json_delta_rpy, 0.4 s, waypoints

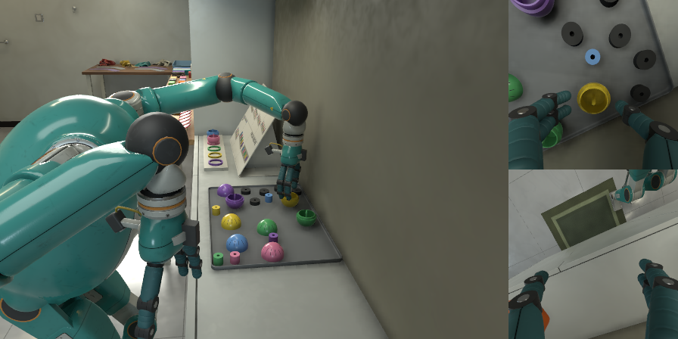R 250 -480 168, 0 0 -100, 36 93 0, 126, tips 0 -75 146, 12 74 147, -12 74 147. L 562 84 58, 0 0 -100, 55 84 0, 63, tips 0 41 145, 12 -40 147, -12 -40 146. Base. Camera 301 -908 543, 14 91 -38, 99 -14 2

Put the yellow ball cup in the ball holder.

{"right": {"position": {"x": -0.6, "y": -0.2, "z": -0.4}, "index": {"index_x": 0.0, "index_y": -0.1, "index_z": 0.0}, "middle": {"middle_x": 0.0, "middle_y": -0.1, "middle_z": 0.0}}, "left": {"position": {"x": 1.1, "y": 0.5, "z": -21.3}, "rotation": {"roll": -0.3, "pitch": 0.1, "yaw": 0.1}, "thumb": {"thumb_x": 0.0, "thumb_y": 0.3, "thumb_z": 0.0}, "index": {"index_x": 0.0, "index_y": -0.8, "index_z": 0.0}, "middle": {"middle_x": 0.0, "middle_y": -0.7, "middle_z": 0.0}}, "base": {"forward": 0.0, "left": 0.1, "turn_left": 0.0}}
